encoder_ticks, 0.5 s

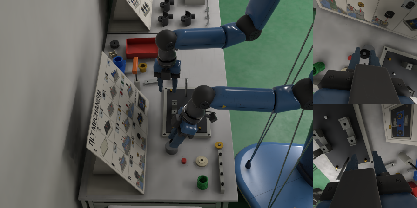R joints 4 16 87 3 -103 -62, 537 -239 76, 1 4 -100, 85 -52 -1, 42. L joints -23 22 75 -3 -71 6, 620 -3 71, 41 -13 -90, -30 -95 -1, 27. Torso joints 785. Base. Camera 999 860 1286, -24 -63 -74, -92 39 -4
2095,2234,3038,2077,879,1340,42,1785,2294,2896,2017,1240,2112,27,785,0,0,2048

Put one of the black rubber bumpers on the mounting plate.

2348,2196,3081,2173,931,1360,42,1637,2230,2980,1989,1210,2184,17,785,0,0,2048
